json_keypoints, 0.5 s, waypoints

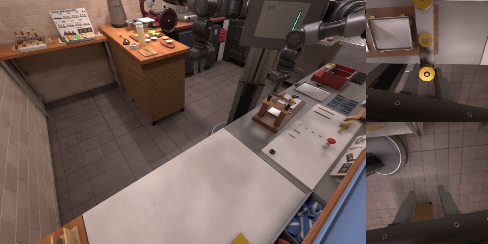R 432 -350 1182, 0 0 -100, 89 -45 0, 42. L 338 72 1088, 0 0 -100, 69 -72 0, 26. Base. Camera 1214 -165 1580, -66 -24 -71, -34 94 0
{"right": {"points": [431.8, -350.3, 1302.2, 404.4, -336.3, 1182.2, 459.5, -363.7, 1182.2]}, "left": {"points": [337.7, 72.0, 1208.0, 354.0, 55.2, 1088.1, 321.9, 88.9, 1088.0]}, "base": [0.0, 0.0, 0.000]}

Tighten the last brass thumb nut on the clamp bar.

{"right": {"points": [431.6, -350.8, 1302.1, 404.2, -336.7, 1182.2, 459.3, -364.1, 1182.1]}, "left": {"points": [337.3, 72.7, 1207.9, 333.6, 62.9, 1087.9, 341.6, 81.2, 1087.8]}, "base": [0.1, 0.0, 0.000]}
